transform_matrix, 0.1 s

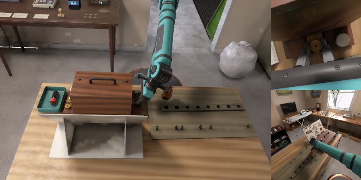R 536 -220 44, -7 -45 -89, -99 14 1, 26. Camera 1329 -368 954, -68 11 -72, 11 99 5
matrix: -0.123 -0.990 -0.069 0.536 -0.881 0.141 -0.453 -0.220 0.458 0.005 -0.889 0.044; gripper: 0.026

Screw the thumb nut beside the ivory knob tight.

matrix: -0.506 -0.823 -0.258 0.539 -0.735 0.568 -0.369 -0.222 0.451 0.003 -0.893 0.044; gripper: 0.017
